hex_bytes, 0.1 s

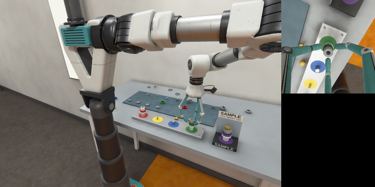R 226 484 670, -3 100 -1, -65 -3 -76, 39, tips 0 -26 199, 22 13 199, -23 13 199. Base. Camera 561, -3 42 91, 100 8 0

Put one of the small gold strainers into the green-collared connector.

7FE7F77CA800800800C5E800800800800800800800800800800800800
